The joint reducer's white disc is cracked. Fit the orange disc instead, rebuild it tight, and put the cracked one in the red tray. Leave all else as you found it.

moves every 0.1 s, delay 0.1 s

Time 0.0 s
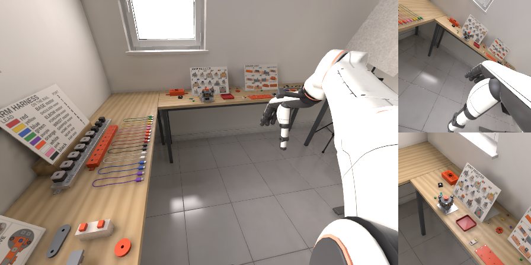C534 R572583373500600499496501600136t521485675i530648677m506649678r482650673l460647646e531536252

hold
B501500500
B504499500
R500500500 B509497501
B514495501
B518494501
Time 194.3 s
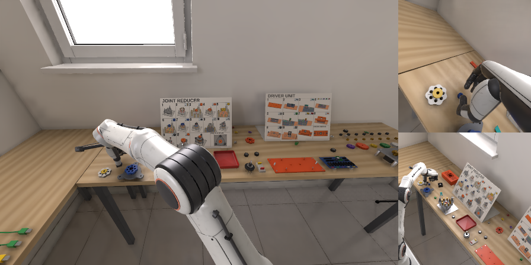C534 R397639394495600501459497591010t524544655i525589657m509562605r486557594l469556584e494556298

R501478499t500489500i499511500
R501462499t498484507i497515507
R501453499t497488508i498509507
R506450500t497493507i498506507
R515452501
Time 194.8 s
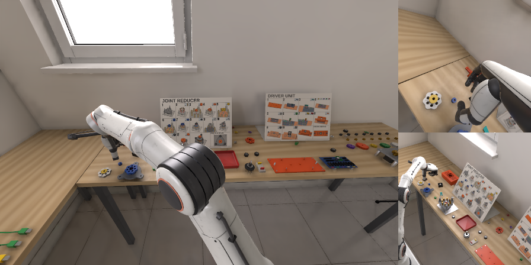C534 R397623394495600501459497591033t522528662i522604663m509562606r486557594l470556584e495554297

R529464502
R543480503
R550494503499501499500t501500500
R553498504
R554499504500501499500
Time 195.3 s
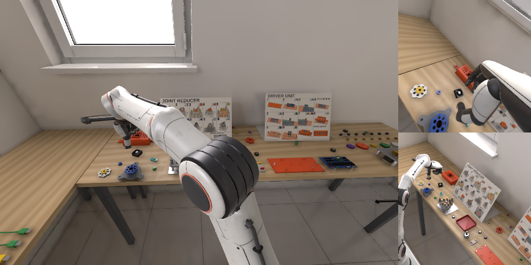C534 R417610395495600501460497592035t521527664i521606665m509562606r486557594l470556584e506547291

R555498504500502499500
R553498504
R552499504
R554500504499501498500
R554499504
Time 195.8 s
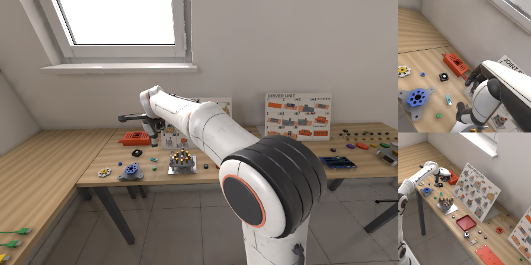C534 R446610397495600501461497592035t522527664i521606665m509562606r486557594l470556584e521540283

R553498504500501499500
R553498504500502499500
R552499504
R553499504
R553499504500501498500
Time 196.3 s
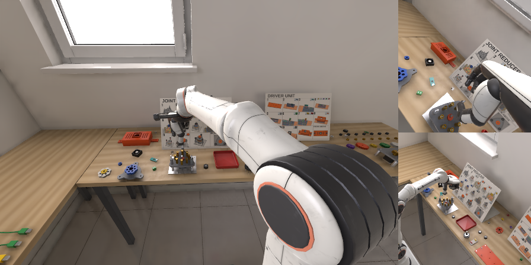C534 R475610399496600501463498593035t522527664i521606665m509562606r486557594l470556584e530537275

R554499504500502498500
R554499504
R552499504499501499500
R552500504
R554500504500501498500
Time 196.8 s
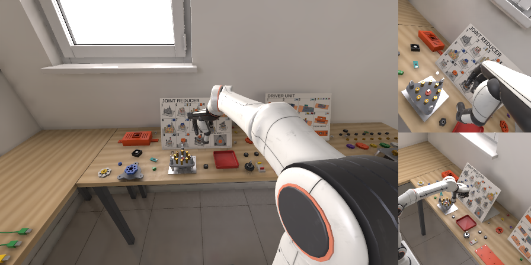C534 R503610401497600500465499594035t522527664i521606665m509562606r486557594l470556584e534536270

R554499504500502498500
R553499503
R554500504
R553500504500501499500
R553500504
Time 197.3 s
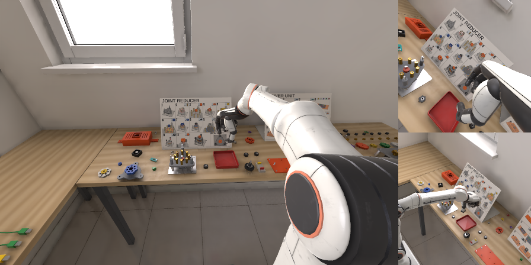C534 R533610403498600501466499594035t522527664i521606665m509562606r486557594l470556584e537536272

R552499503499502499500
R552499506
R551500510500501498500
R544501520500501498500
R537500532
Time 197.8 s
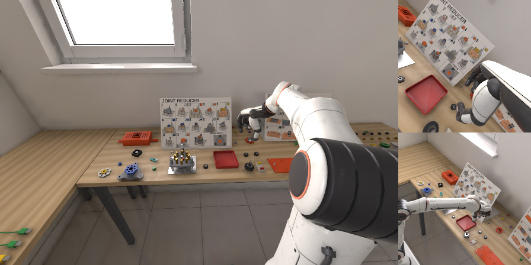C534 R561610408498600500468499595035t522527664i521606665m509562606r486557594l470556584e542538280

R530500541500501499500
R525500545500502499500
R522501547
R520503546501501499500
R518513540502501499500
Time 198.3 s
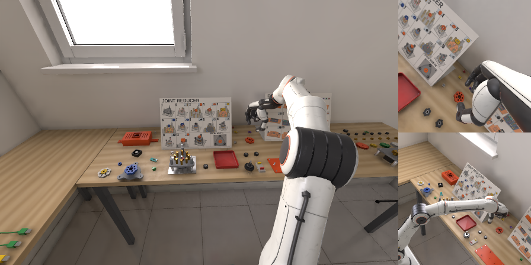C534 R577610431499600498470501595035t522527664i521606665m509562606r486557594l470556584e553549303

R512530527502501499500
R506540516
R502542506
R499536501
R499527499
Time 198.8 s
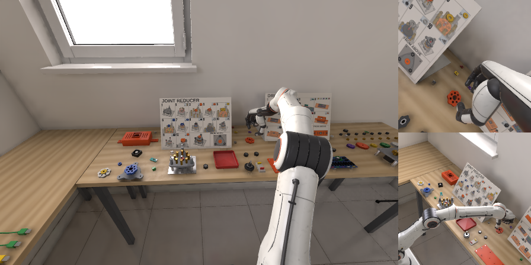C534 R582629442499600499471501596035t522527664i521606665m509562606r486557594l470556584e559560317

R498516499
R499506499
hold
hold
hold
R499499499
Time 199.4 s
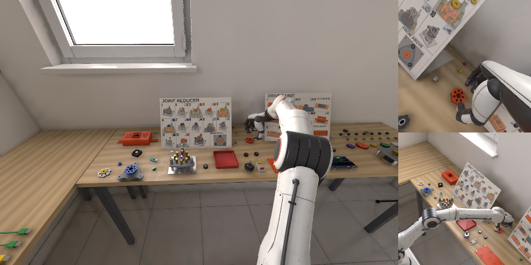C534 R582635442500600500471500596035t522527664i521606665m509562606r486557594l470556584e558560316

R498499499
hold
R499499499
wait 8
R500505500500501500500
R500510501
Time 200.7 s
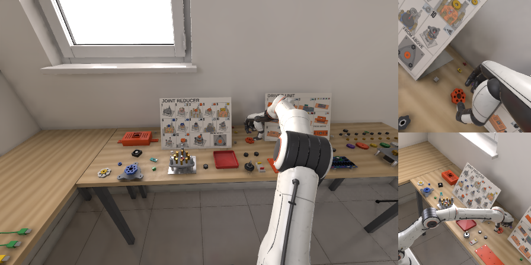C534 R581635442500600500471500596035t522527664i521606665m509562606r486557594l470556584e558560316

R500513501500501500500
R500511501
R500509500500501500500
R500508500
R500507499
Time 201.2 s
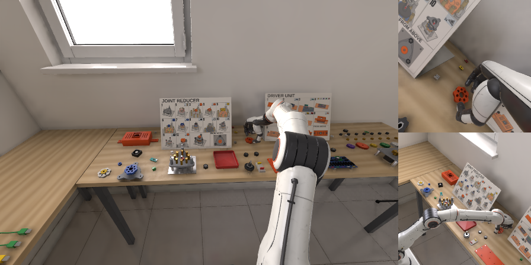C534 R581641443500600499473500596035t522527664i521606665m509562606r486557594l470556584e558561318

R499506499
R499503499
hold
Ri500501500
Rt500499501
Rt501502496i501498495
R500504499t502505491i502495491
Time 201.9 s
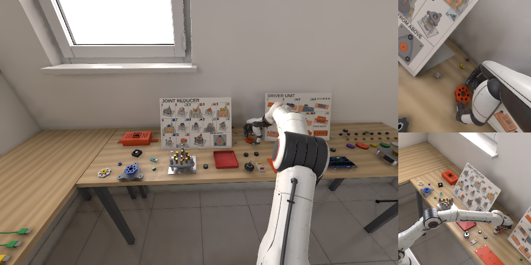C534 R581644443500600500473500596035t522527664i521606665m509562606r486557594l470556584e559561318

R500506499
Rt500502500i500500501
Rt499502504i500496503m500500498r500500498l500500499
R500496499t499506503i501491501m500499495r500500496l500500496
R500496499t500510500i502489498r500500496l501501496
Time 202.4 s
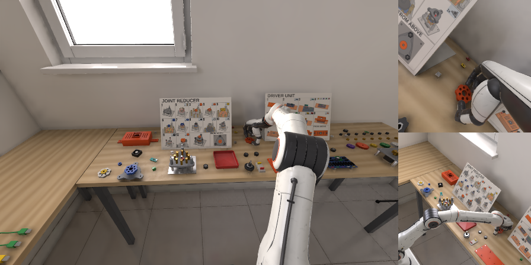C534 R581645443500600500473500596031t523530659i523603660m509562605r486557594l470556584e559562318

R500493499i501490497m500500495r500500496l501501496
R500490499t501511496i501490496m500500495r500500496l501501497
R500486499i501492496r500500496l501501497
R499485499m500500496r500501496l500501497
R499484500m500500496r500501496l500501497
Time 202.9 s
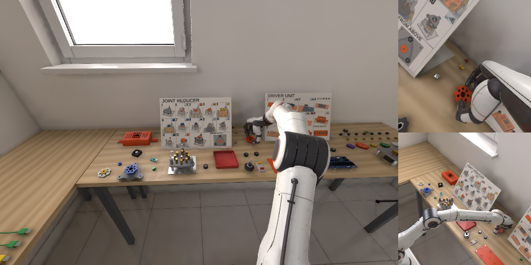C534 R581641442500600500473500596028t522531660i523599659m509561597r486557587l470557578e558561317

R500485500
R500491499m501501496r500501496l500501497
hold
hold
Rm500502498r499502498l500501499
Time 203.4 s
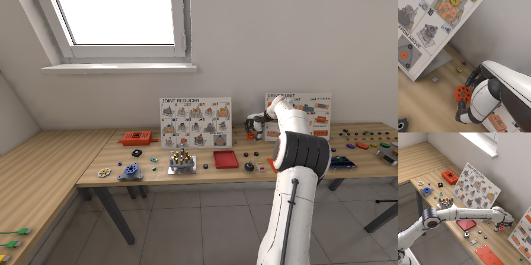C534 R581636443500600500473500596028t522531659i523600658m510562591r486559582l469559574e558560317

hold
hold
R499485499
R499470499
R500458499
R499455497
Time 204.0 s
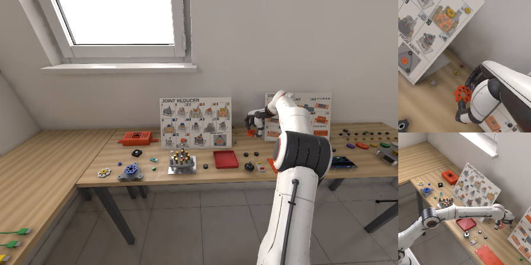C534 R581628443500600500473500596029t522531659i523600658m510564589r486560580l469560573e558560316

R494457487
R489463475500499500500t503511497i501494499r500501499
R484477464
R480491457
R478499454499499500500t502511495i501493497
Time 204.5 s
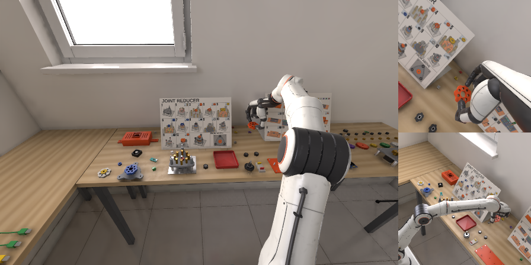C534 R576610431500600501473499596029t523532660i523600659m510564589r486561580l469560572e554551306

R478499453
R476499455499499500500
R473499458499498500500
R466500465
R459500472
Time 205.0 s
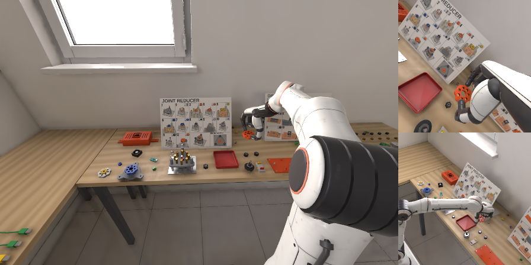C534 R562610407501600502471499596029t524532658i523601658m510564589r486561579l469560572e543538281

R454499478498499501500
R452499481499498501500t500510497
R454499483
R452499483
R453499484499499501500
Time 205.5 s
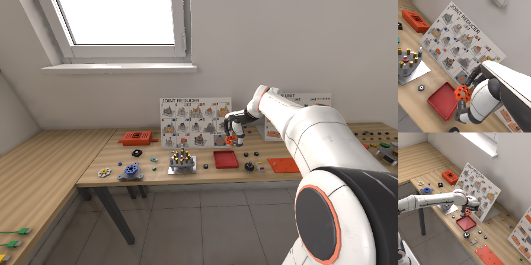C534 R536610396501600501469499595029t523532658i523601658m510564589r486561579l469560572e537536266

R453500483499498501500
R453501483
R455505484500499501500
R467518488500499501500
R482530493
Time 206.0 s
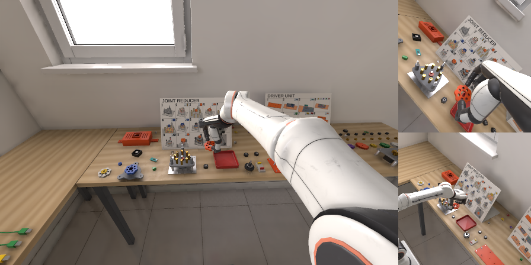C534 R512612388501600501468500595029t523532658i523601658m510564589r486561579l469560572e536536257

R493533497
R499526499
R501514499
R501504500
R501499500
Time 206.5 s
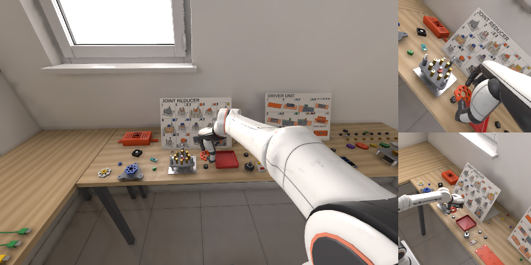C534 R508625387500600500467500594029t523532658i523601658m510564589r486561579l469560572e536535258

hold
R501499499
hold
hold
R502500500
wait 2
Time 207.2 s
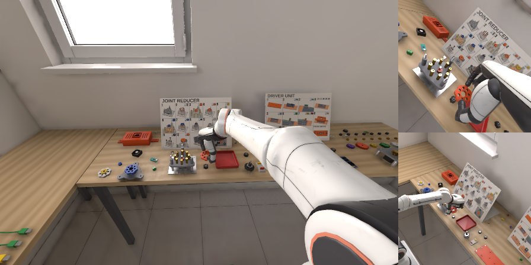C534 R509625387500600500467500595029t523532658i523601658m510564589r486561579l469560572e536535258

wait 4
R501509500497500501500
R501519500495500502500
R501524501494500502500
R501523501494500502500
R501520500494500502500
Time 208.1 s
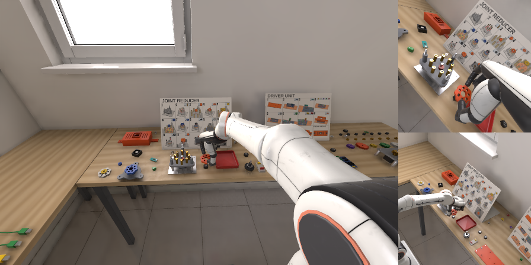C534 R509632387498600494467505594029t523532658i523601658m510564589r486561579l469560572e535536264

R501516500495500501500
R501512500
R501509500
R501505499
R500503499
